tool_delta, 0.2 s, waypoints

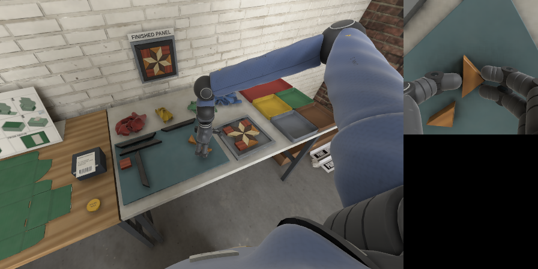R 14 707 530, 0 100 0, -29 0 -96, 26, tips 0 -25 159, 15 23 160, -15 23 160. Camera 1532, 0 74 67, 100 0 0

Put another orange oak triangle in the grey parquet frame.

R500500500500500500492t500505500i500496500m500496500
